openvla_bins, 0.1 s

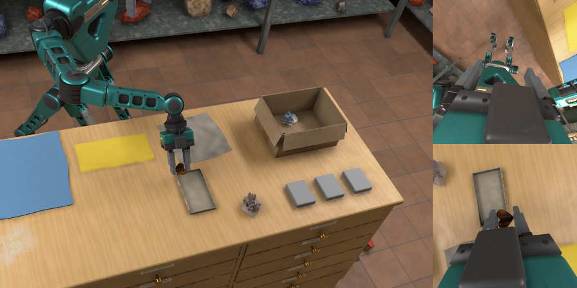R -114 77 1597, 8 95 29, -93 17 -33, 37. L -258 -462 1703, -14 65 74, -42 64 -64, 94. Camera 1319, 14 -65 -74

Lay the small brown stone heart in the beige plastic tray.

137 135 130 128 128 128 73 128 128 128 128 128 128 255
